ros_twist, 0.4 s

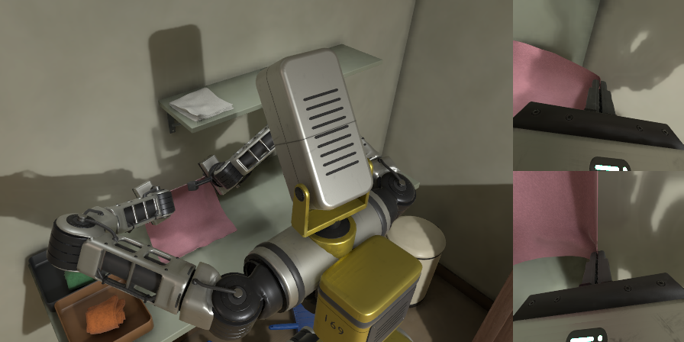R 582 -83 125, 80 -19 -57, 60 18 78, 2. L 594 129 125, 81 -12 -58, 59 9 80, 2. Base. Camera -303 468 917, 61 -52 -60, -65 -76 0

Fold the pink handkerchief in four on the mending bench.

right_twist: {linear: {x: 0.033, y: 0.000, z: -0.019}, angular: {x: -0.01, y: 0.02, z: -0.02}}
right_gripper: {position: 0.000}
left_twist: {linear: {x: 0.033, y: -0.002, z: -0.018}, angular: {x: 0.00, y: 0.00, z: 0.00}}
left_gripper: {position: 0.000}
cmd_vel: {linear: {x: 0.000, y: 0.000}, angular: {z: 0.000}}
